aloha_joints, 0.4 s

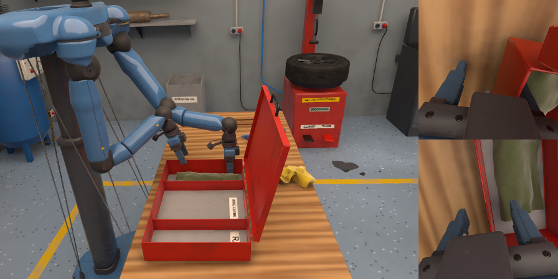R joints -43 -7 122 -13 -101 39, 367 -14 100, 32 0 -95, 0 -100 0, 66. L joints -23 31 58 0 -89 23, 575 4 21, 0 -1 -100, 0 -100 1, 66. Torso joints 762. Base. Camera 547 -1281 834, -4 89 -45, 100 3 -4
[-0.402, 0.549, 1.011, 0.005, -1.557, 0.401, 0.70, -0.751, -0.126, 2.131, -0.224, -1.757, 0.684, 0.70, 0.762, 0.000, 0.000, 0.000]

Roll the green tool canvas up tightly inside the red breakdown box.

[-0.403, 0.548, 1.012, 0.005, -1.557, 0.402, 0.70, -0.737, -0.038, 1.919, -0.186, -1.670, 0.702, 0.70, 0.762, 0.000, 0.000, 0.000]
